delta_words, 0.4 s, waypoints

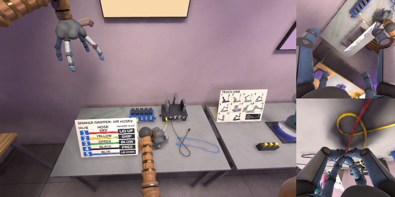R 121 924 494, 48 82 32, 10 -41 91, 8, tips 0 -16 177, 16 5 177, 0 11 174, -11 -1 174. L -359 307 633, 0 100 0, 100 0 4, 195, tips 0 110 179, 110 0 179, 0 -110 179, -110 0 179. Base. Camera 963, 0 70 72, 100 0 0

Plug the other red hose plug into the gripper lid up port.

R left 8 up 28 away 26 tipaway 2 ccw 14 close 8t500507497i490495495m500495498r504501498 L right 0 tipaway 0 B500500500
